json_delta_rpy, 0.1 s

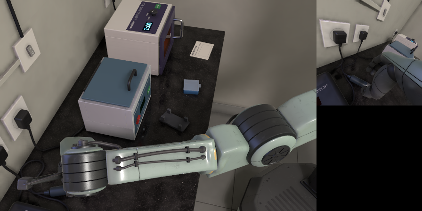R 814 -310 67, 21 -8 -97, -37 -93 0, 51, tips 20 21 149, 31 91 150, 8 91 150, -14 49 80. Camera 830 120 732, -35 -58 -74, -86 52 0

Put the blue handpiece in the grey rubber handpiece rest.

{"arm": {"position": {"x": 0.2, "y": 0.0, "z": -1.8}}}
